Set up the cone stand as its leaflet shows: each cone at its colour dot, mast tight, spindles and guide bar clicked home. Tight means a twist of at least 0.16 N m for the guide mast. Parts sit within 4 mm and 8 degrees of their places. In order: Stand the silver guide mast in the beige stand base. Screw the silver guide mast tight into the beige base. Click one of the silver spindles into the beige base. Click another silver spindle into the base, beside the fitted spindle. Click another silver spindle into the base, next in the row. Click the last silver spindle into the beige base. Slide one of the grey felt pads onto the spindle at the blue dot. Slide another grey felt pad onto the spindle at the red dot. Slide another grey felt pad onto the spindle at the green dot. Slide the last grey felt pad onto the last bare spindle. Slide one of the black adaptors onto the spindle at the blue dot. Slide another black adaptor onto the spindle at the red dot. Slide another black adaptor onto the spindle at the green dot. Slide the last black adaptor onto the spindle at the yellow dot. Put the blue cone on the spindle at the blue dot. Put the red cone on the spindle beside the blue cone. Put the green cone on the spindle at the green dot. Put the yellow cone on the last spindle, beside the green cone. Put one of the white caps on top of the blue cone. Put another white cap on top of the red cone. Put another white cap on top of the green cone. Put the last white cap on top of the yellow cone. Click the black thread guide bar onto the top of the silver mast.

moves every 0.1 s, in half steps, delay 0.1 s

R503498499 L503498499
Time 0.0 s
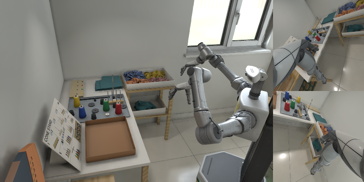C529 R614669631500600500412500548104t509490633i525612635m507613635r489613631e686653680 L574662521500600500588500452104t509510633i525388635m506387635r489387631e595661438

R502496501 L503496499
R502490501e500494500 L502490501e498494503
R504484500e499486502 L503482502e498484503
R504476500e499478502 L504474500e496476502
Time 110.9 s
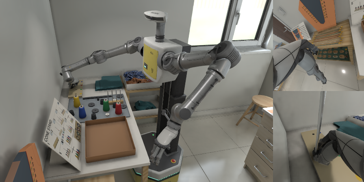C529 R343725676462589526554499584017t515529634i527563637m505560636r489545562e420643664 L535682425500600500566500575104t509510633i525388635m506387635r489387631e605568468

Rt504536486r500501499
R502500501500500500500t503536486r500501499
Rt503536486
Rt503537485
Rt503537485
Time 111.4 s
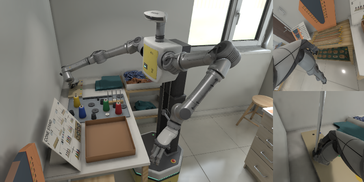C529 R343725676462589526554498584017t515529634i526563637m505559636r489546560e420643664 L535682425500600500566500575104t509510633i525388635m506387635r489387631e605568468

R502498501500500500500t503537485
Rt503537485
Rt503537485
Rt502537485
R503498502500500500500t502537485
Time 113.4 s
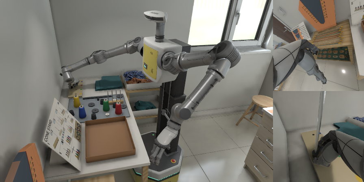C529 R343725677462588527553497585038t514520634i525575636m505573636r489545565e420643664 L535682425500600500566500575104t509510633i525388635m506387635r489387631e605568468

Rt499496500r500499504
Rt500499500
Rt500502500
hold
Rt500503500r500500501
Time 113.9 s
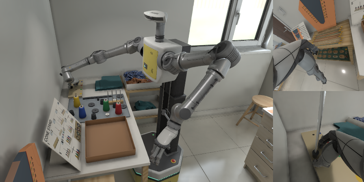C529 R343725677462588527553497585052t513515634i525583636m506584636r489544571e420643664 L535682425500600500566500575104t509510633i525388635m506387635r489387631e605568468

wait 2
R490500496495502504500t500501500
R484500492491502506500
R491498492
hold
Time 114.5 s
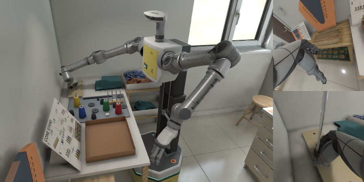C529 R341726676461588525554500584050t513517634i525583636m506584636r489544572e420643662 L535682425500600500566500575104t509510633i525388635m506387635r489387631e605568468

hold
hold
hold
hold
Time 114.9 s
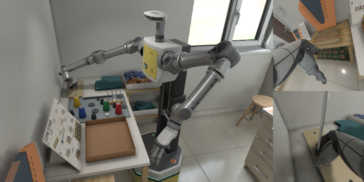C529 R340726675460588524554502584050t513517634i525583636m506584636r489544572e420643661 L535682425500600500566500575104t509510633i525388635m506387635r489387631e605568468

R501498503
hold
hold
R503498502
hold
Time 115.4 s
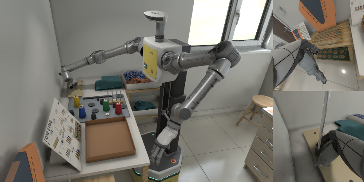C529 R340725675460588524554502584050t513517634i525583636m506584636r489544572e420643661 L535682425500600500566500575104t509510633i525388635m506387635r489387631e605568468

Rt500502500i500498500m500498500
Rt501505500i500494500m500494500
R503498502500496500500
R503498502500490500500t501505500i500494500m500494500
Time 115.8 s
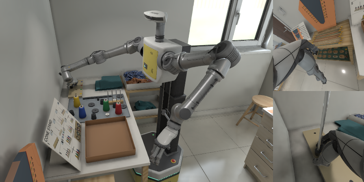C529 R340725675460588524554502584046t513519634i525581636m506582636r489544572e420643661 L535682425500600500566500575104t509510633i525388635m506387635r489387631e605568468

R502498504499480502500t501504500i500496500m500495500
R503498507499458502500t501504500
R503500511502438501500t500502499i500498499m500498499
R503500511500430500500t500508498i500495499m500495498r500500498
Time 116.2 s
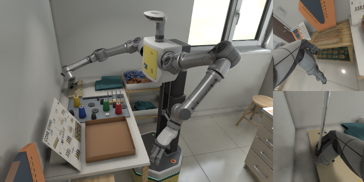C529 R340725676454588514532501595034t514525634i525575636m506575636r489544572e422641674 L534682425500600500566500575104t509510633i525388635m506387635r489387631e605568468

R503500507499436502500t500501500i501500500m501500500r500499500
R502498504499462502500
Rr500500501
R502498501i500501500
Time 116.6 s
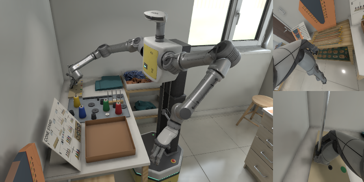C529 R340725676452588497495501600031t515527634i526574635m507574635r489543571e427637691 L535682425500600500566500575104t509510633i525388635m506387635r489387631e605568468

hold
Rt500501500i500498500m500498500
Rt501505500i500495500m500494500
hold
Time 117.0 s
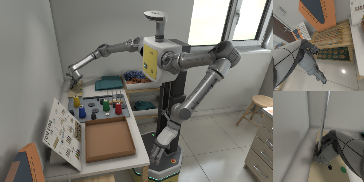C529 R340725676452588497496501600030t515527634i526573635m507574636r489544571e427637691 L534682425500600500566500575104t509510633i525388635m506387635r489387631e605568468

Ri500495500m500499500
R501500498500502500500t500503500i500495500
Rt501503500i500495500
R502498501500502500500t501503500i500499500
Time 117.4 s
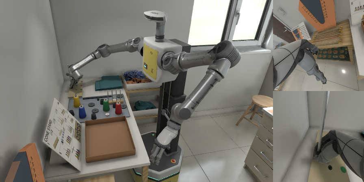C529 R340726676452588497496501600022t515532634i526568636m507573636r489544571e427637691 L535682425500600500566500575104t509510633i525388635m506387635r489387631e605568468

R502498501t500499500i499498499m499498499
R502498501500504500500t501514496i498491497m499491497r500500498
R503498499500512500500t503528490i497484495m499485494r500500497
R503498499500522500500t504537483i497480492m499481491r500500497
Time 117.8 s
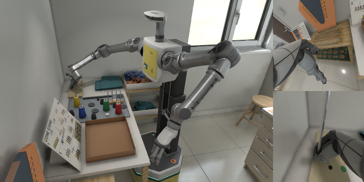C529 R340726676452588499499501600019t516533634i526566635m507571635r489544570e427637690 L535682425500600500566500575104t509510633i525388635m506387635r489387631e605568468

R504498500500530500500t504536483r500500497
R506498499500534500500t504536483i496481492m499480491r500500497
R506496499499536497500t504535484r500500497
R507496500499538497500t504535484r500501497
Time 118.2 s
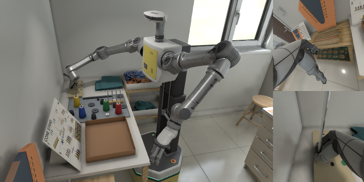C529 R340726676452588508518501598016t516535633i527565635m507571635r489544567e425639683 L534682425500600500566500575104t509510633i525388635m506387635r489387631e605568468

R508498498500538500500t504535484r500501497
R510498499500536500500t504535484r500501497
R511496497501532498500t504535484i497482493r500501497
R514496497501528498500t503535483
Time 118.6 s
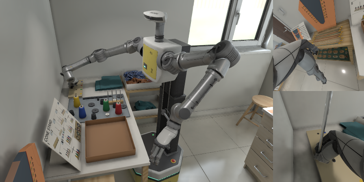C529 R340726676457588519543502590016t516535634i525563635m508571636r489545563e421642671 L534682425500600500566500575104t509510633i525388635m506387635r489387631e605568468

R514498497500518500500t503535483i497484493r500501498
Rt503535483m498479490r500501499
Rt503535484i496486494m498478490
Rt503535484
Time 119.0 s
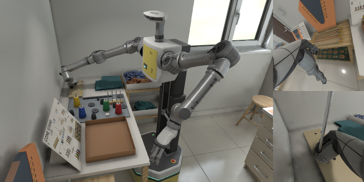C529 R340726676460588525554501584014t516536633i526561634m507571636r489546560e420642663 L534682425500600500566500575104t509510633i525388635m506387635r489387631e605568468

Rt503535484
R504496500500500500500t503535483
Rt503535483
Rt503536483i498485494m499477490
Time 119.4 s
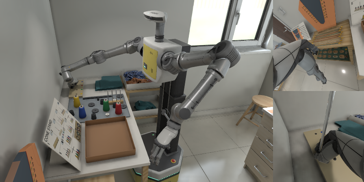C529 R340726677460588525554501584014t516536633i525561634m507571636r489546560e420642662 L534682425500600500566500575104t509510633i525388635m506387635r489387631e605568468

Rt503535484
R504496500500500500500t503535484
Rt503536483i497487495
Rt503536483i497488495
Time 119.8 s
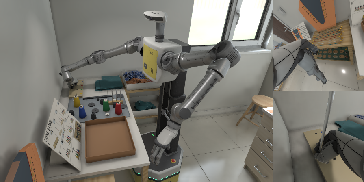C529 R340726677460588525553500585012t516536633i526560634m509570636r489546560e420642662 L535682425500600500566500575104t509510633i525388635m506387635r489387631e605568468

Rt503536483
Rt503535483
R503498502t502535483
Rt502535483
Rt502535483
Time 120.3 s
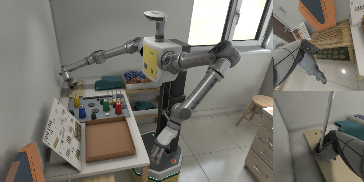C529 R340726677460588525553500585012t516537633i526560634m509570636r489546560e420642662 L535682425500600500566500575104t509510633i525388635m506387635r489387631e605568468

Rt502535483m496477489
Rt501524491i498492497m497485494
Rt500506499i500498500m500496499
Rt500499500i500501500m503500500
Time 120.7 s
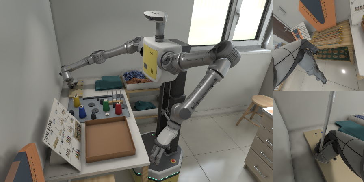C529 R340726677460588525553500585012t516536633i526559634m506571636r489546560e420642661 L534682425500600500566500575104t509510633i525388635m506387635r489387631e605568468

R504498500i500502500m502500500
Rt500500499m501500499
Rt500500499i500501500m501501500
Rt500497500i500504500m500503500
Rt499493500i501512500m499507499r500498504
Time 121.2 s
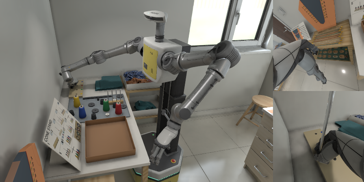C529 R340726677460588525553500585017t516534633i526562635m509573636r489546560e420642662 L534682425500600500566500575104t509510633i525388635m506387635r489387631e605568468

Rt498491501i500516500m498506499r500497507
Rt499494501m498503500r500497507
Ri499504501m499499501r500499506
Ri499499500m499497500r500500504
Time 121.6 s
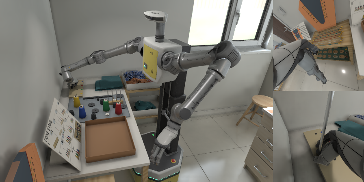C529 R340726676460588525553500585037t514525634i526578635m507579635r489543567e420642662 L535682425500600500566500575104t509510633i525388635m506387635r489387631e605568468

Rt500501500i499497501m500497500
hold
Ri500499500m500499500r500500501
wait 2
R506498499t500501500m500499500
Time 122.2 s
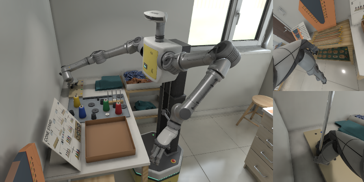C529 R340726676460588525553500585033t515526634i525575635m507576636r489543571e420642662 L535682425500600500566500575104t509510633i525388635m506387635r489387631e605568468

R509496496498498499500
R507496500498492499500
R504498500500482500500
R504500505499458502500
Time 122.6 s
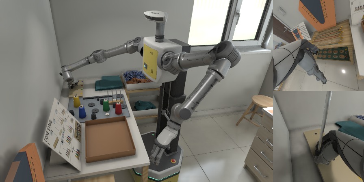C529 R341725676459588523549501587032t515527634i525575635m507575636r489543571e420642665 L535682425500600500566500575104t509510633i525388635m506387635r489387631e605568468

R506500506499436502500
R507498507500430500500
R507498507500438500500
R505498503498462499500
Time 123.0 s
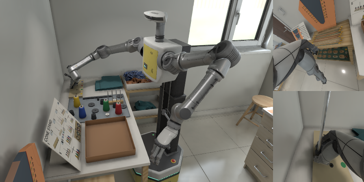C529 R341725676453588506512500599032t515527634i525575635m507575636r489543571e425638686 L535682425500600500566500575104t509510633i525388635m506387635r489387631e605568468

hold
hold
hold
Rt500501500i500499500m500498500
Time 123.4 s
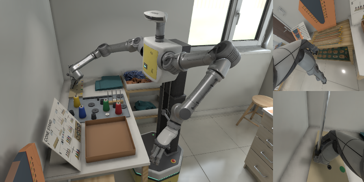C529 R342725675453588497496501600032t515527634i525575635m507575636r489543571e427636692 L534682425500600500566500575104t509510633i525388635m506387635r489387631e605568468

Rt501505500i500496500m500494500
hold
R502498501500502500500t501504500i500496500m500494500
Rt501504500i500496500m500500499
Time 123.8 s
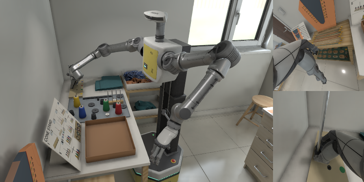C529 R342725676453588497496501600025t515531634i525572635m507571636r489543571e427635692 L535682425500600500566500575104t509510633i525388635m506387635r489387631e605568468

R500498500500502500500t500499500i500496500
Ri500495500
R502498501500504500500t501513496i499494498m499490497r500500499
R502498501500512500500t503526491i498489496m499485495r500500497
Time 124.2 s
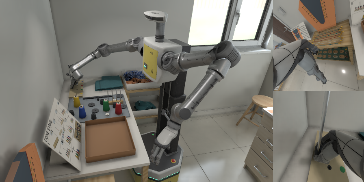C529 R342725676453588498498501600023t515530634i526568636m507571635r489543571e427636691 L534682425500600500566500575104t509510633i525388635m506387635r489387631e605568468

R500500500500522500500t502524492
R500498500500530500500t503527491i498489496m500487495r500500497
R501498503500534500500t503530488i498487495m499484493r500500497
R501498506502536501500t503533486i498485494m499482492r500500497
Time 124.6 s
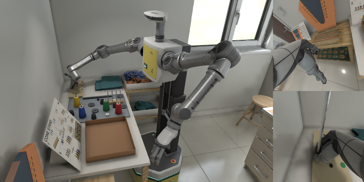C529 R342725676454588506515501599019t516533634i526567635m507570635r489543568e425638686 L535682425500600500566500575104t509510633i525388635m506387635r489387631e605568468

R502498504502538501500t504537484i497485494m498480491r500500497
R504498505500538500500t504536484r500501497
R506498506500534500500t504536484i497487495r500501497
R508500505500532500500t504537483i498489495m500480490r500501497
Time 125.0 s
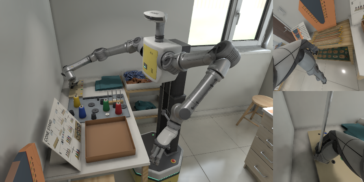C529 R341725676457588518541501591017t516534634i525563634m506569635r489544564e422640675 L534682425500600500566500575104t509510633i525388635m506387635r489387631e605568468

R510500506500528500500t504537483i499490496
R511498505502518501500t504537483r500501498
Rt503537483
R510498506t503537483m497479490r500502499
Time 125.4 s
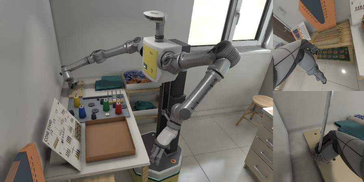C529 R341725677460588525554501584017t516534634i526563634m509570635r489545561e420642665 L534682425500600500566500575104t509510633i525388635m506387635r489387631e605568468

Rt503537483
R503496502500500500500t503537483i498491496
Rt503537483
Rt503536484
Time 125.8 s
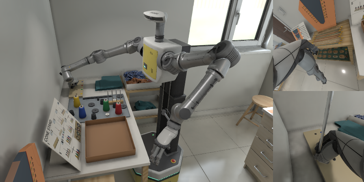C529 R341725677460588525554501584016t516534634i526562634m507570635r489547560e420642664 L535682425500600500566500575104t509510633i525388635m506387635r489387631e605568468

Rt503536484i498492497
R503498502500500500500t503536484m499478489
Rt503536484
Rt503535484
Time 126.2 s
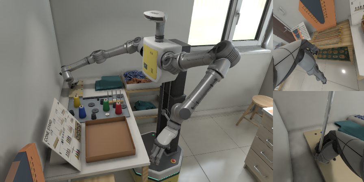C529 R341725677460588525554500584015t516535634i525562634m506570635r489547560e420642663 L535682425500600500566500575104t509510633i525388635m506387635r489387631e605568468

R504498500t503535484
R503498502t502535484
Rt502535484
Rt502535484i498493497
Rt502535484
Rt502535484
Rt500520493i500496499m500487495
Rt500502500i500499500m500499500
Rt500499500i500501500m500501500
hold
Rt500500499i500501500
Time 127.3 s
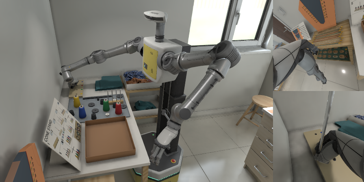C529 R341725677460588525554500584019t516532634i525563634m506572636r489547560e420642663 L535682425500600500566500575104t509510633i525388635m506387635r489387631e605568468

Ri500501500m500501500
Rt500497500i500505500m500504500
Rt499493500i500510501m500507500r500498505
Rt499493500m500505499
Rt499496501m500501500r500499506
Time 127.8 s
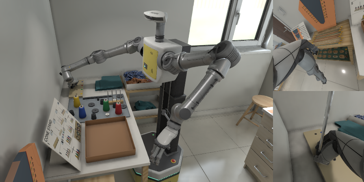C529 R341725677460588525554501584030t515528634i525571634m506577636r489545563e420642663 L535682425500600500566500575104t509510633i525388635m506387635r489387631e605568468

Rt500500501m500498500r500499506
Rr500499505
R502498501t500501500i501501500r500499504
hold
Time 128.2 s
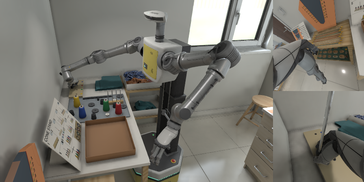C529 R341725677460588525554501584033t514526634i525574635m506576635r489544569e420642663 L535682425500600500566500575104t509510633i525388635m506387635r489387631e605568468

hold
R507498504t500501500m500499500
R513498506500498500500
R510498506500492500500
R506498506500480500500
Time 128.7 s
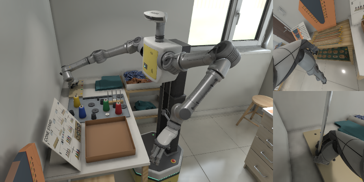C529 R342725677460588525553500585032t515527634i526575635m506575635r489544571e420642666 L534682425500600500566500575104t509510633i525388635m506387635r489387631e605568468

R505498508500450500500e514474584
R507500511500422500500
R510502514498408499500
R509500515498400499500i500499500
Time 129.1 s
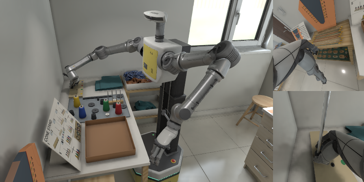C529 R342725678453588510520500598033t514526635i526575635m506575635r489544571e424636683 L534682425500600500566500575104t509510633i525388635m506387635r489387631e605568468

R507498516498394499500
R503498514498394499500t501503499
R498498511498400499500
R496500510498410499500
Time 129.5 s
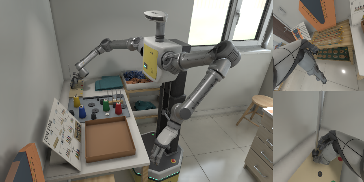C529 R343726679459589479454500589033t514526635i526574635m506575635r489544571e433626705 L535682425500600500566500575104t509510633i525388635m506387635r489387631e605568468

R496498510497434501500
R496494507498468503500t500499500
R496494502498490503500
hold
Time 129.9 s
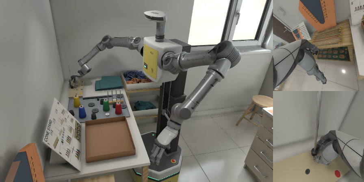C529 R343726679477589460413500549030t515528634i526574635m506574635r489544571e434621708 L535682425500600500566500575104t509510633i525388635m506387635r489387631e605568467

hold
Rt500502500i500498500m500497500
R502498501500502500500t501504500i500496500m500495500
hold
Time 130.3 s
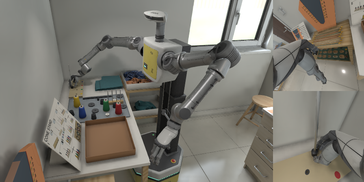C529 R343725679477588459412500548031t515527634i526574635m506574635r489544571e434621708 L535682425500600500566500575104t509510633i525388635m506387635r489387631e605568468

R503500499t500503500i500496500m500495500
R503500499500502500500t500503500i500496500m500495500
Rt500498500m500495500
R503498499500506500500i499501500m500495500
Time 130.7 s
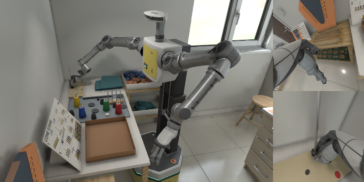C529 R343726679477588459413500550022t515531634i526569635m506568635r489544571e435621708 L534682425500600500566500575104t509510633i525388635m506387635r489387631e605568467

R504498498500516500500m500495500
R506500494500536500500m500495500
R508498491500556500500m500495500
R507496488500576500500m500495500
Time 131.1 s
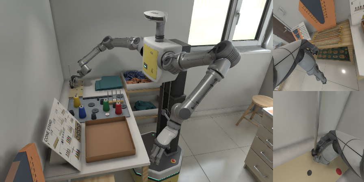C529 R343726679472588463421501562021t515529634i525570635m506561635r489544571e436624710 L534682425500600500566500575104t509510633i525388635m506387635r489387631e605568467

R503498483502592501500t500502500m500499499
R501498479502598501500t501508498i500497499m500497497r500500499
R497498479500598500500t501510498i500496499m500496497r500500497
R494498482500598500500t501511498i500496499m500493497
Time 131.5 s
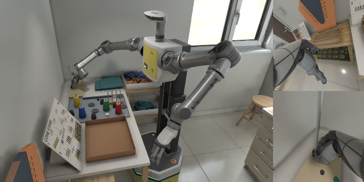C529 R344725678455588487475501597021t515528634i525570635m507561636r489544571e431633700 L535682425500600500566500575104t509510633i525388635m506387635r489387631e605568467

R491498485502596501500t501511498i500497499m500491496r500500497
R491498488502580501500t501512497m499489495r500500497
R492498490500560500500t501513497i499497500r500500497
R497498493500534500500t501514496i499496499m499485493r500500497
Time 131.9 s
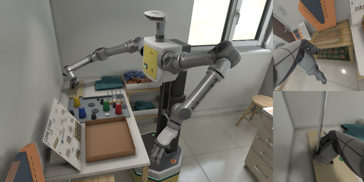C529 R343725676457588519542501591021t515530634i526567634m507565637r489544567e422641674 L535682425500600500566500575104t509510633i525388635m506387635r489387631e605568467

R500498496500512500500t501514497m499485494r500501497
Rt501513497m499482492r500501497
Rt501513497m498484493r500501497
R502498501500500500500t501513497m499483493r500501498
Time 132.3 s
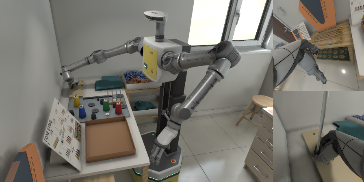C529 R343725676461588526555500584020t515531634i525567635m507566637r489545563e420642664 L535682425500600500566500575104t509510633i525388635m506387635r489387631e605568468

Rt501513497r500501498
Rt501513497m499483492r500501499
Rt501513497m499485493r500501499
Rt501512497m499487494
Rt500505499i500499500m500494498
R499498497499496502500t500499500i500501500m499500500r500499500
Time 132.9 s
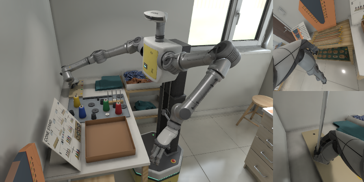C529 R343725676461588526555500584020t515530634i525567634m508566637r489546560e420642664 L535682425500600500566500575104t509510633i525388635m506387635r489387631e605568468

R499498497499490502500m500501500
R500500500499484502500t500499500
R500500504500462500500t500499500i500500499m500500499
R499498506500438500500t500497500i500502500m500501500
